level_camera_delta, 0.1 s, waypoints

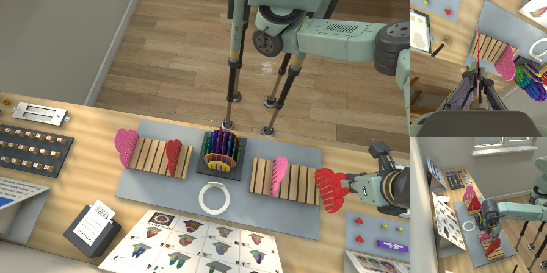R 309 588 112, -4 97 25, -99 0 -15, 2. Camera 1650, -5 92 38, 100 6 0

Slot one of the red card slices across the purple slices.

R498497494499489499498
